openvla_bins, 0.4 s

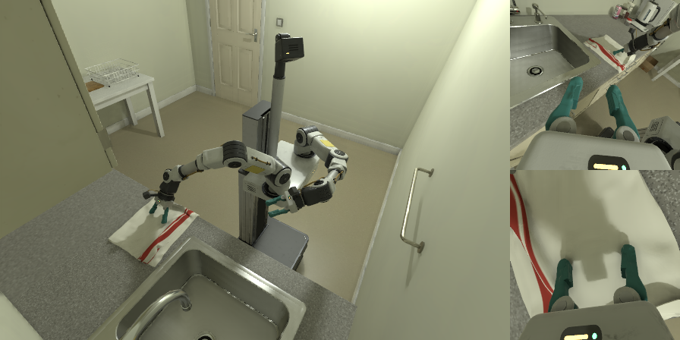R -428 203 1139, -39 90 17, -78 -42 45, 72. L 59 141 950, -94 33 10, -16 -67 72, 36. Camera 1837, 3 -76 -65

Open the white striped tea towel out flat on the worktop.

121 135 120 128 128 128 253 128 128 128 128 128 128 127
